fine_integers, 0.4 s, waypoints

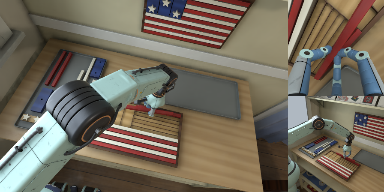R 491 -372 907, -9 6 -99, 100 3 -9, 10, tips 0 -19 146, 7 8 142, -6 8 142. Base. Camera 160 -308 1647, 47 -3 -88, 14 -99 10
49085,-37220,90665,-21161,-21752,377,995,0,-1879,14641,707,756,14229,-612,764,14239,0,0,0

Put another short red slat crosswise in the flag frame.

47717,-40877,88982,-22229,-20624,354,0,0,-87,13743,295,-269,13738,-113,-432,13645,9,8,0
